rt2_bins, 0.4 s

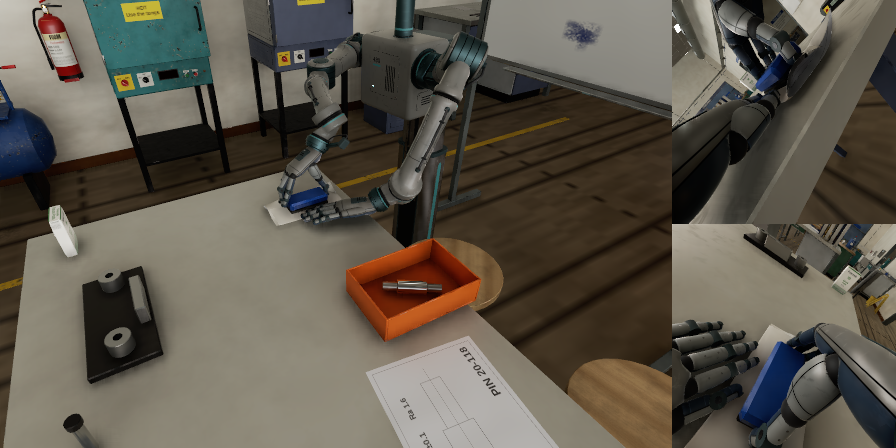R 619 233 906, 3 16 -99, 99 -15 1, 93, tips 16 -17 119, 22 109 117, 5 107 121, -13 106 119, -28 98 100. L 586 335 834, 36 -12 -92, -71 61 -36, 25, tips 48 -105 75, 27 -140 93, 4 -150 97, -18 -141 93, -39 -120 81. Camera 1102 1032 1492, -48 -65 -59, -80 60 -2

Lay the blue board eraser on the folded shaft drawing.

0 128 127 128 128 127 128 0 128 128 128 128 128 128 128 128 128 128 128 128 128 128 128 129 128 131 125 125 128 191 128 128 128 128 128 128 128 128 128 128 128 128 128 128 128
